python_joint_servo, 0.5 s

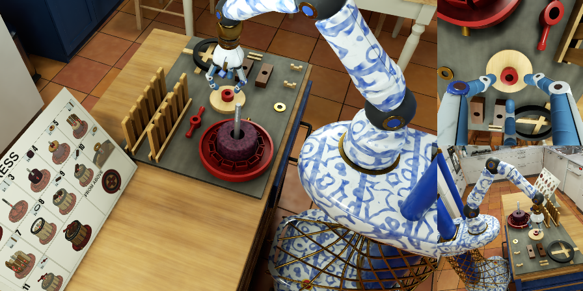R joints -15 34 -38 105 27 50 -15, 499 -108 87, 0 1 -100, 93 -36 0, 56, tips 0 -36 147, 31 18 147, -31 18 147. Torso joints 594. Base. Camera 205 748 938, 22 -58 -79, -94 -35 0
arm.servo_j([-0.270, 0.587, -0.670, 1.834, 0.471, 0.881, -0.261])
arm.gripper.move(0.056)
arm.move_thumb(0.000, -0.036, 0.147)
arm.move_index(0.031, 0.018, 0.147)
arm.move_middle(-0.031, 0.018, 0.147)
torso.move(0.594)
base.move(0.000, 0.000, 0.000)

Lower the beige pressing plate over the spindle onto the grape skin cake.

arm.servo_j([-0.252, 0.657, -0.641, 1.865, 0.544, 0.798, -0.315])
torso.move(0.595)
